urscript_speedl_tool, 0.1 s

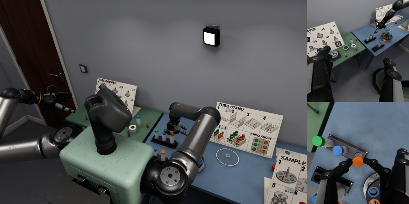R 100 969 1001, -2 94 33, 100 0 7, 24, tips 0 -22 144, 23 95 136, 0 20 146, -23 96 135. L -511 640 926, 73 54 43, 47 6 -88, 126, tips 0 76 145, 23 -74 147, 0 -74 147, -23 -74 147. Base. Camera 1092, -2 57 82, 100 4 0

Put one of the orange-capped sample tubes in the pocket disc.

speedl(in_tool([-0.063, 0.088, -0.125, 0.05, 0.01, -0.17]), a=5) # right
rq_move(236) # right
set_thumb([0.000, 0.000, 0.000]) # right
set_index([0.000, 0.015, -0.006]) # right
set_middle([0.000, 0.000, 0.000]) # right
set_ring([0.000, -0.011, 0.007]) # right
speedl(in_tool([0.000, 0.000, 0.000, 0.00, 0.00, 0.00]), a=5) # left
rq_move(0) # left
set_thumb([0.000, 0.000, 0.000]) # left
set_index([0.000, 0.000, 0.000]) # left
set_middle([0.000, 0.000, 0.000]) # left
set_ring([0.000, 0.000, 0.000]) # left
set_base([0.000, 0.000, 0.00])
